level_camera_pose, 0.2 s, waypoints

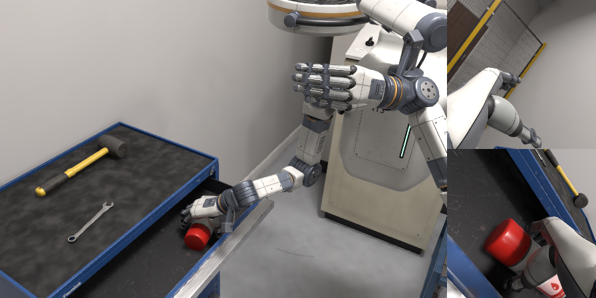R -65 849 892, -9 97 21, -95 -14 26, 89, tips 15 -4 124, 21 101 125, 4 98 125, -13 99 122, -27 98 105. L 145 278 685, -94 1 34, 31 40 86, 96, tips 15 12 123, 21 -106 124, 4 -106 125, -13 -107 122, -28 -104 102. Camera 1727, 0 54 84, 100 0 0
R484712473491597521405486526089t500500500i500500500m500500500r500500500l500500500 L536569421406501534531540586096t500500500i500500500m500500500r500500500l500500500

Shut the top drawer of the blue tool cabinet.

R484711473491597521405486526087t500499500i500497500
